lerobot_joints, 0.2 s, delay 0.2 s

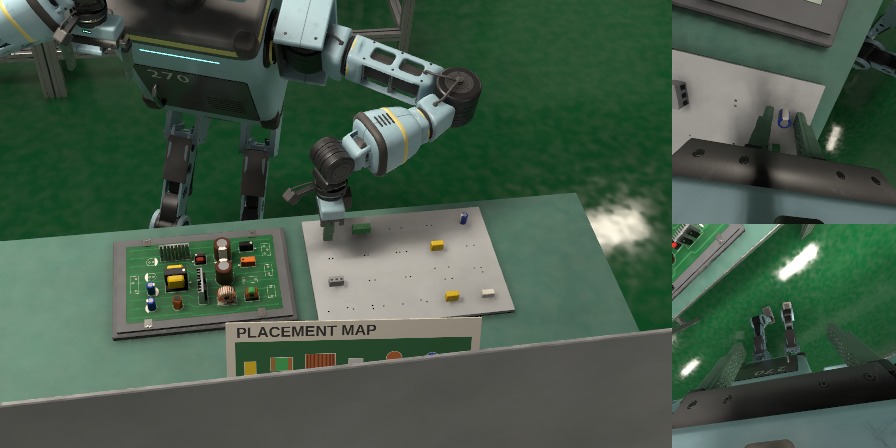R joints 128 27 -50 129 -51 115 -65, 269 -129 1149, 0 0 -100, 0 -100 0, 110. L joints 94 83 -74 133 -97 86 -20, 350 363 882, 0 0 -100, -94 -34 0, 28. Torso joints 400. Base. Camera 1500 529 2267, -64 -8 -76, -19 98 6
{"right_j1.pos": 128.2, "right_j2.pos": 27.1, "right_j3.pos": -50.3, "right_j4.pos": 129.4, "right_j5.pos": -50.9, "right_j6.pos": 115.4, "right_j7.pos": -65.0, "right_grip.pos": 100, "left_j1.pos": 93.6, "left_j2.pos": 83.3, "left_j3.pos": -73.8, "left_j4.pos": 133.5, "left_j5.pos": -97.0, "left_j6.pos": 86.4, "left_j7.pos": -19.8, "left_grip.pos": 26, "t1.pos": 400.1, "forward.pos": 0.0, "left.pos": 0.0, "turn_left.pos": 0.0}

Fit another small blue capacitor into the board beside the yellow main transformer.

{"right_j1.pos": 128.2, "right_j2.pos": 27.1, "right_j3.pos": -50.3, "right_j4.pos": 129.4, "right_j5.pos": -50.9, "right_j6.pos": 115.4, "right_j7.pos": -65.0, "right_grip.pos": 100, "left_j1.pos": 93.5, "left_j2.pos": 83.3, "left_j3.pos": -73.8, "left_j4.pos": 133.5, "left_j5.pos": -97.0, "left_j6.pos": 86.3, "left_j7.pos": -20.4, "left_grip.pos": 0, "t1.pos": 400.1, "forward.pos": -0.1, "left.pos": 0.2, "turn_left.pos": 0.0}
